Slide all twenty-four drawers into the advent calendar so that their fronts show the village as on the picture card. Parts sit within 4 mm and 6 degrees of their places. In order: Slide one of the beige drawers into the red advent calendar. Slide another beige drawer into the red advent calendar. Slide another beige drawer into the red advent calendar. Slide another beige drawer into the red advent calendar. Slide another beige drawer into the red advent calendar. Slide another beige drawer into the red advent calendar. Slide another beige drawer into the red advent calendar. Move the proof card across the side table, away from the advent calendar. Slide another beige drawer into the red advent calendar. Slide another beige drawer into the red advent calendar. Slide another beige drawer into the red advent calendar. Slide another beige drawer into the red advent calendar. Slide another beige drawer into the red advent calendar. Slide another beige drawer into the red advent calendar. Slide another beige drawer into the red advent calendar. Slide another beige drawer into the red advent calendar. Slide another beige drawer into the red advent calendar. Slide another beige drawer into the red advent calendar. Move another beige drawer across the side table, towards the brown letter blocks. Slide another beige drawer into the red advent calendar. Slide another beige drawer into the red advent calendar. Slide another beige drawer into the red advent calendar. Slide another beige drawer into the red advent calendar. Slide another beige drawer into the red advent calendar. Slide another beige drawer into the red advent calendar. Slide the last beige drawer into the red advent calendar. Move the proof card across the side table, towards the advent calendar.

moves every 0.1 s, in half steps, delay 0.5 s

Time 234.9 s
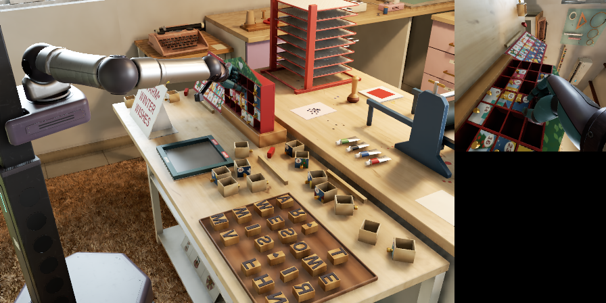C529 R505652639574560532461498592011t514529625i515566626m506544574r490540566l479539560e426601531

R467510450485510533500t500498500i500501500
R476516445485512537500t500491500i500508500
R480540443484512541500t500499500i500500499
R492536440486512540500t500493500i500507500
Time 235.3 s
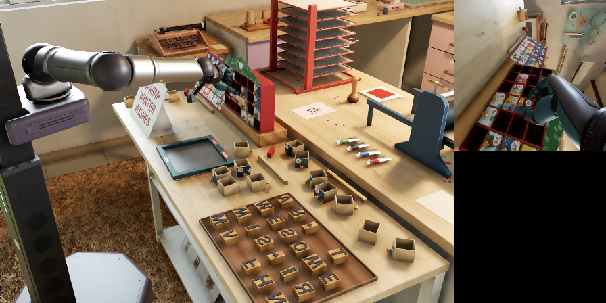C529 R498653634571564529463498593017t515525625i515570625m506544574r490540566l479539560e422595527

R500542439485512542500t500499500i500501500
R508544444487514543500t501494499i500506500
R513544448486514545500t501498500i500501500
R520546452488514546500t500495500i500504500
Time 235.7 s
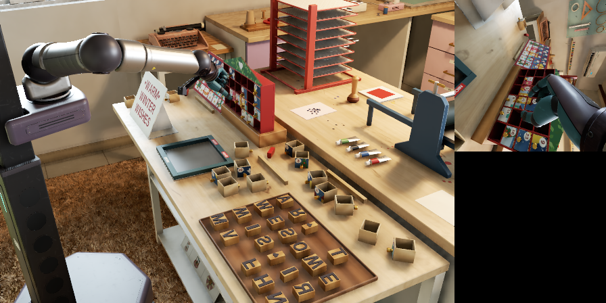C529 R493653624558579520470499595026t515519625i515575625m506544574r490540566l479539560e418584527

R527544455489514544500t500498500i500502500
R537546458492514543500t500497500i500503500
R542548461492512543500
R544548466493512541500
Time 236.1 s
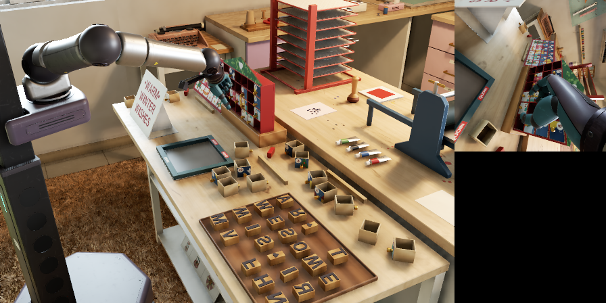C529 R493657614537593509477499597032t515515624i515579625m506544574r490540566l479539560e420582530

R548542471493510537500
R546532476494510533500
R541528481494510530500
R536532482495508527500
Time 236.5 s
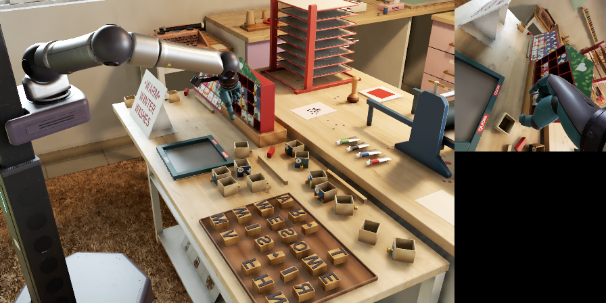C529 R497663606511599503485499599036t515512624i515582625m506544574r490540566l479539560e427586537

R531536484497506523500
R522542487498504517500
R513544491499504511500
R506542496
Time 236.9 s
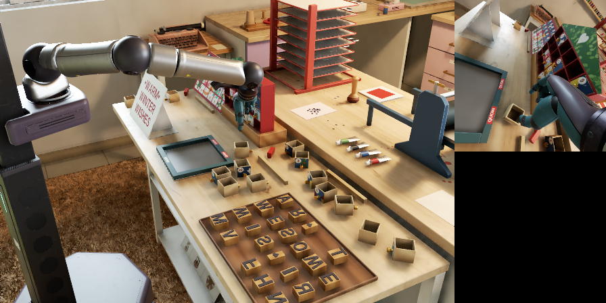C529 R505669602491600500491500600037t515511624i515582625m506544574r490540566l479539560e436596548

R501538498
R500528500
R498514499498500499500
hold
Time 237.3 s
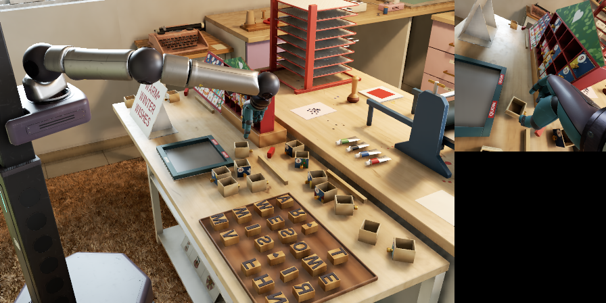C529 R509676599479598499495500600037t515511624i515582625m506544574r490540566l479539560e441607558

R497502501
hold
hold
R499512502
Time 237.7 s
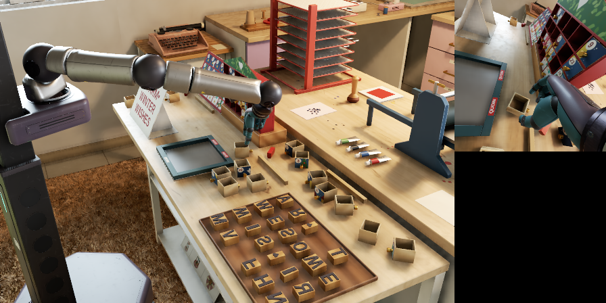C529 R509681599478598499495500600037t515511624i515582625m506544574r490540566l479539560e441611560

R497524501502500501500
R497536501
R497540501
R498534499
R498528499
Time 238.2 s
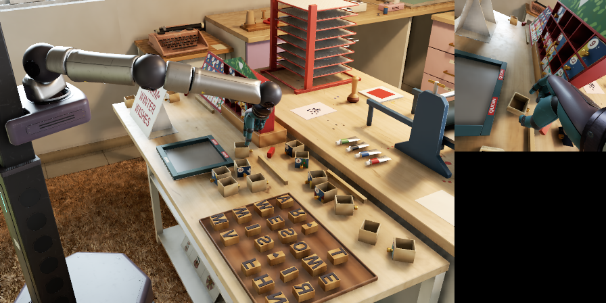C529 R509681599478598499495500600037t515511624i515582625m506544574r490540566l479539560e442611561

R498516499
hold
hold
hold
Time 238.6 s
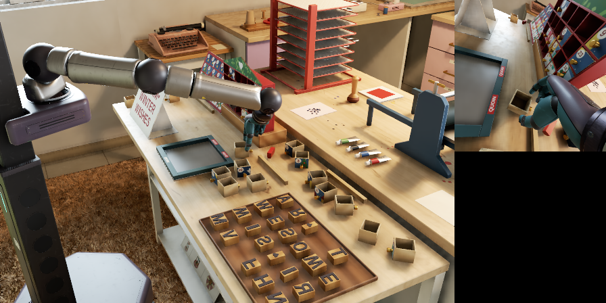C529 R509687599478597499495500600037t515511624i515582625m506544574r490540566l479539560e442615563

Rt500506500i500495500
hold
Ri500495500
Rt500504500i500495500
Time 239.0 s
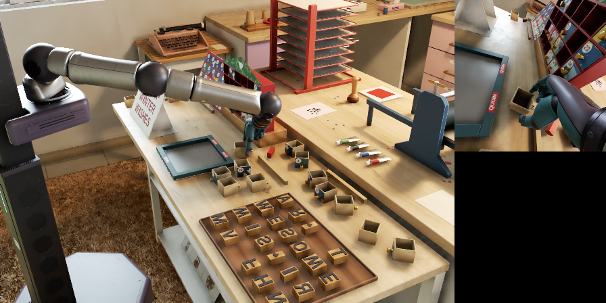C529 R509689599478598499495500600037t515511624i515582625m506544574r490540566l479539560e442617563

Rt500504500i500495500
Ri500495500
Rt500501500i500498500
Rt500505499i500494499m500500499r500500499l500500499
Rt500510498i501490498m500500497r500500497l500500497
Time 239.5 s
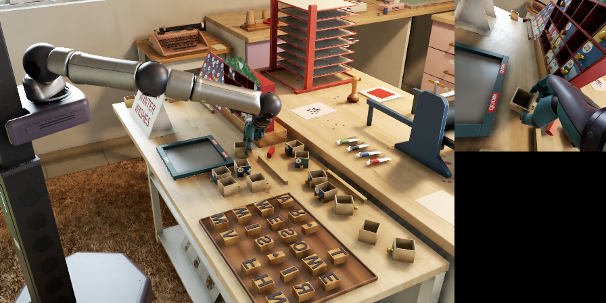C529 R509689599478598499495500600028t515517624i515576625m506544574r490540566l479539560e442617563

Rt500511498i501489498l501500497
Rt500512498i501488498m500500497r500500497
Rt501512498m500500497r500500497l501501498
Rm500500497l501500498
R499494502m500500497r500500497l500500498
R499482502m500500497r500500497l500500498
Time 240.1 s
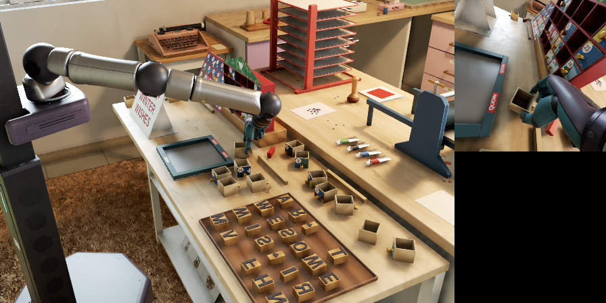C529 R509689599478598499495500600025t515519624i515574625m506544572r490540564l478539558e442617563

R497466501500504500500
R496452500500508500500m500500497r500501497l500501498e492452462
R493448501500516500500
R488450505500524500500
